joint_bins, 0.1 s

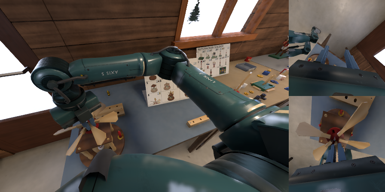R joints 93 0 -84 97 -87 94 68, 346 95 230, 1 3 -100, 48 -87 -2, 8. L joints 106 93 -86 110 97 -109 -45, 327 469 285, 0 -1 -100, 89 45 0, 51. Torso joints 395. Base. Head -20 43. Camera 107 -28 548, 68 -25 -69, -34 -94 0

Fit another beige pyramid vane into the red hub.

127 128 127 128 127 127 128 13 128 128 128 128 128 128 128 117 128 128 128 128 128 128
